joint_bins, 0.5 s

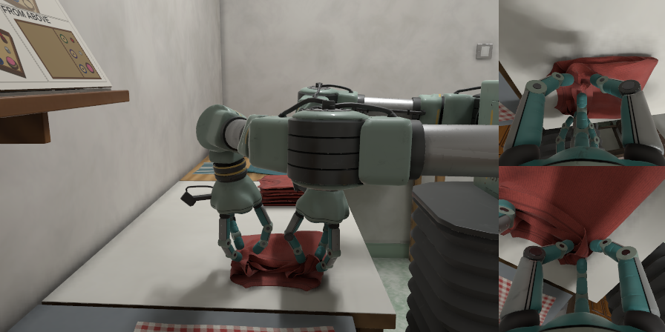R joints 95 13 -97 114 -131 112 61, 418 -27 39, 13 -13 -98, -99 -6 -12, 30, tips 0 -23 147, 20 11 147, -20 11 147. L joints 91 6 -92 66 -111 103 -31, 551 -31 53, -12 -14 -98, 53 -84 6, 30, tips 0 23 146, 20 -11 146, -20 -12 146. Torso joints 237. Base. Camera 441 736 368, 12 -97 -20, -99 -12 -2

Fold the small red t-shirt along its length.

127 129 129 128 129 127 129 35 128 132 128 125 126 128 132 126 128 128 128 128 127 128 128 128 38 128 124 128 125 130 128 130 130 128 128 128 128 128
